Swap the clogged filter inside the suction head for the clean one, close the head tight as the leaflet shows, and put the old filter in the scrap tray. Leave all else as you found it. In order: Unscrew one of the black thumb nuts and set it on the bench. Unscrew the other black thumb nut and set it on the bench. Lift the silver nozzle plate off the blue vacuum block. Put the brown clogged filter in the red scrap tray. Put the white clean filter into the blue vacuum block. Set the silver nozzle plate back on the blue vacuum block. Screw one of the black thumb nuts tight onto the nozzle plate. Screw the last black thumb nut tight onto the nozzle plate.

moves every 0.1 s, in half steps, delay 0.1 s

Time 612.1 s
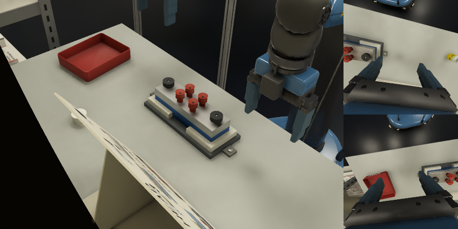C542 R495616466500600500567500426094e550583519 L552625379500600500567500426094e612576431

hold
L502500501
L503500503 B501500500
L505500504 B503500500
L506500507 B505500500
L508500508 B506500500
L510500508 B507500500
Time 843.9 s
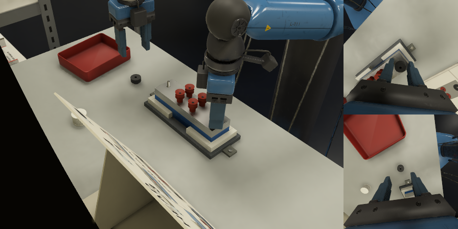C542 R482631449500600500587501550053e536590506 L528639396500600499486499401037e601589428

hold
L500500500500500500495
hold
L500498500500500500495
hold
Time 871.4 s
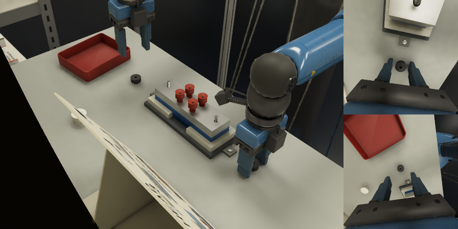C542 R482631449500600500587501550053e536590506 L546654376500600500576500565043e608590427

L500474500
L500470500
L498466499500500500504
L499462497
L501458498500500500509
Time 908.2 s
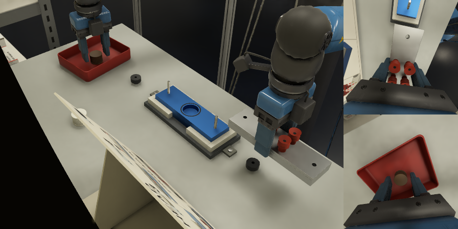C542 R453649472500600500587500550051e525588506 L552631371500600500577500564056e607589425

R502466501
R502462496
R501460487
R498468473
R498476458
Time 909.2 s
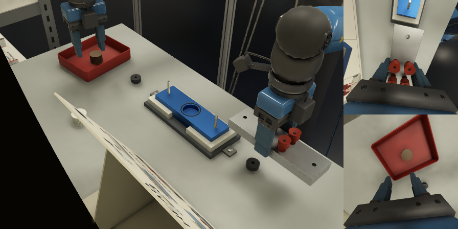C542 R453637455500600500587500550051e520585499 L552631371500600500577500564056e607589425

R498500434
R497500436500500500497
R498500438
R498500438
R500498439
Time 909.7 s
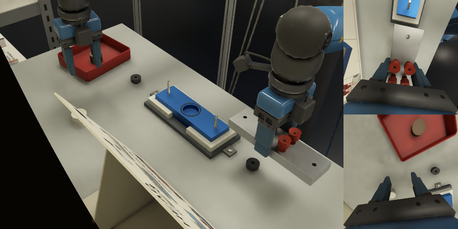C542 R452637439500600500587500550055e514581488 L552631371500600500577500564056e607589425

R501498442
R501496442
R500496444
R501498446
R501506452
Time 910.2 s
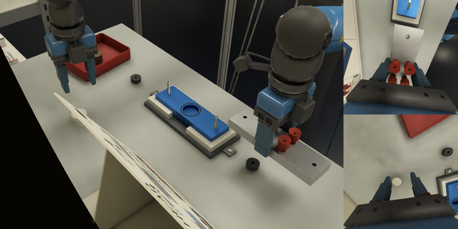C542 R452637420500600500587500550052e508574477 L552631371500600500577500564056e607589425

R499514461
R499522476
R500528489498500499504
R501528498
R499520502
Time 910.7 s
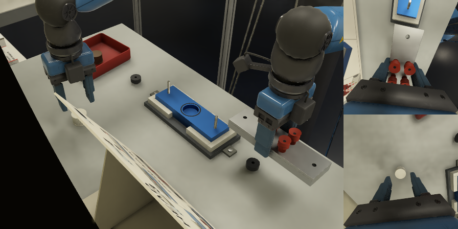C542 R452642411500600500587500550052e504568470 L552631371500600500577500564056e607589425

R501510503499500502497
R499502502
hold
hold
hold
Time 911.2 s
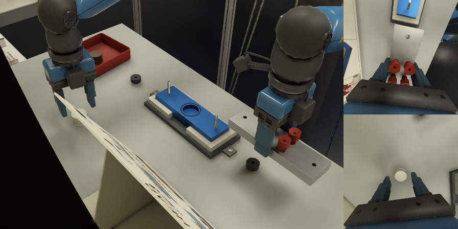C542 R452645411499600500587501550056e504567469 L552631371500600500577500564056e607589425

hold
hold
R502504501
R500508500501500498497
R501512498501498498507
R500516500500498500506
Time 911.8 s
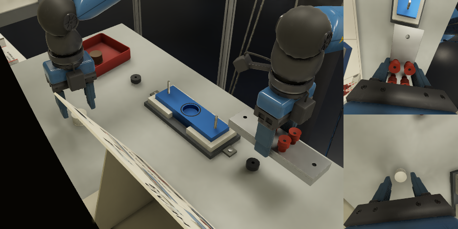C542 R452646411500600500587500550053e503566469 L552631371500600500577500564056e607589425

R502518501
R501516503500500500507
R501514503
R500510500
hold
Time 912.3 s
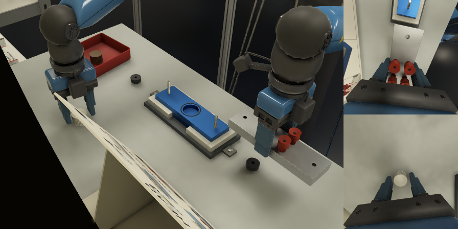C542 R452651411500600500586500551047e502564467 L552631371500600500577500564056e607589425

hold
hold
R502498501498500499496
R502496501
hold
R499498502
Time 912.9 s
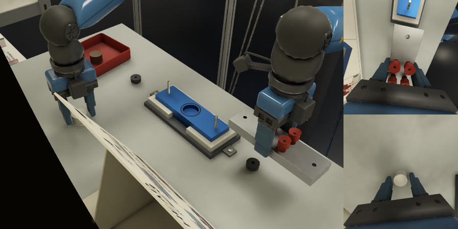C542 R452651411501600500586500551047e502564467 L552631371500600500577500564056e607589425

R499498502500500500496
hold
R500500500500500500496
R502500501
R502498501500500500496
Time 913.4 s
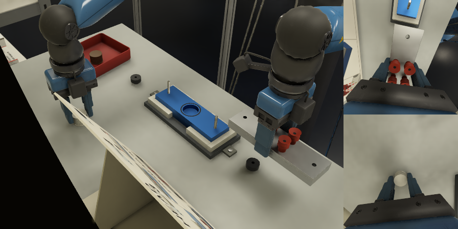C542 R452651411501600500586500551036e502564467 L552631371500600500577500564056e607589425

hold
R500498500500500500496
hold
hold
hold
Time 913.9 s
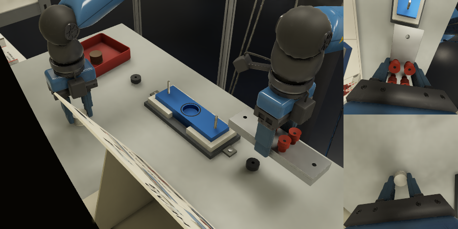C542 R452651411501600500586500551034e502564467 L552631371500600500577500564056e607589425

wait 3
R499490502
R499482502
R502476501
R502472501
R500470500
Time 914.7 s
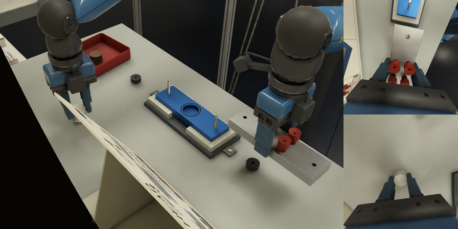C542 R452648411501600500586500551034e503566468 L552631371500600500577500564056e607589425

R500466500
R502462501
R506462500
R511460500
R515460500
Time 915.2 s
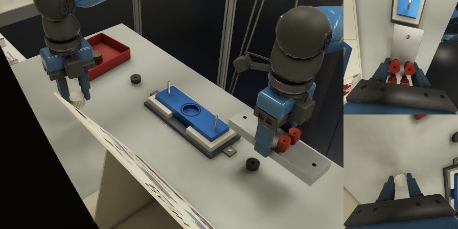C542 R452637411501600500586500551034e505568470 L552631371500600500577500564056e607589425

R527468498
R538478497
R546486493
R551494491
R555496493
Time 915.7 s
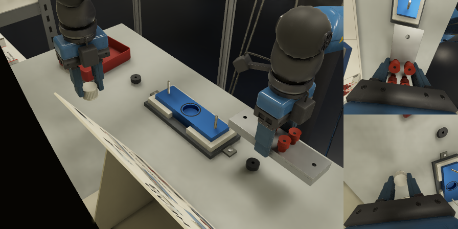C542 R462630410500600500586500551034e511573472 L552631371500600500577500564056e607589425

R556498495
R556498495500502500500
R557498494
R556500491
R553500488
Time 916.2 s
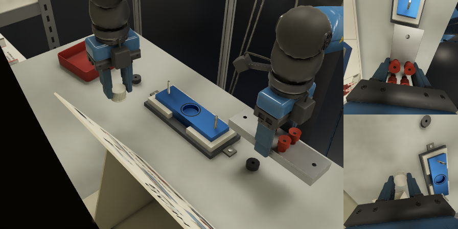C542 R478630407500600500587500550034e519577475 L552631371500600500577500564056e607589425

R554500490
R554498495
R554496497
R554494495
R557496494
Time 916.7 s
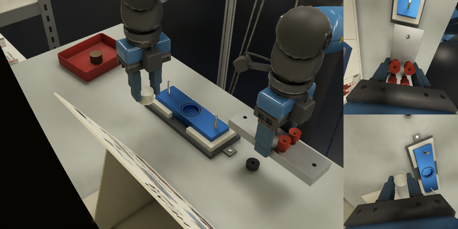C542 R492630405500600500587500550034e526580477 L552631371500600500577500564056e607589425

R557496494
R553496498
R548500505
R542504513
R538504523
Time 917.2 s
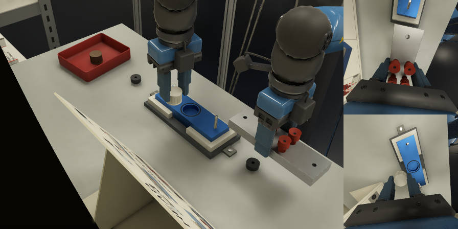C542 R506629404500600500587500550034e532582479 L552631371500600501577500564056e607589425

R535508526
R530514526502500501500
R524520521
R516526513
R506528507
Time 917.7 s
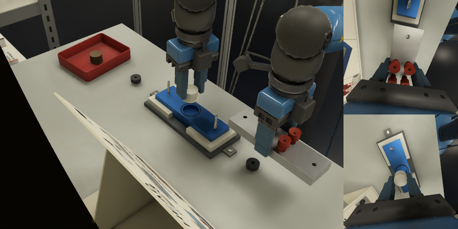C542 R515633411500600500587500550034e537586486 L552631371500600500577500564056e607589425

R500528504
R500522504
R501516503
R500508500
R500502500
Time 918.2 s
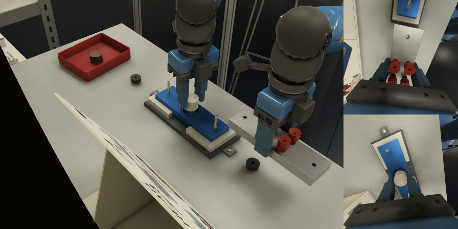C542 R516640412500600501587500550034e537586488 L552631371500600500577500564056e607589425

hold
hold
R500500500
R501502498
R502504496498500499500
R503506499
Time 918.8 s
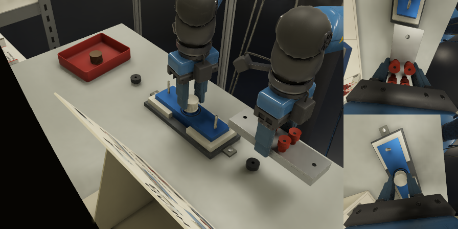C542 R515640411500600500587500550034e537586488 L552631371500600500577500564056e607589425

R502504501
hold
R500498500
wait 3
R502502501
hold
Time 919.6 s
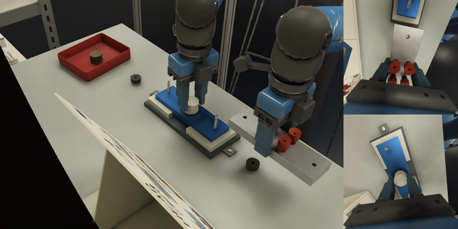C542 R516641411500600500587500550034e537586488 L552631371500600500577500564056e607589425

R500502500
hold
R499502502
hold
hold
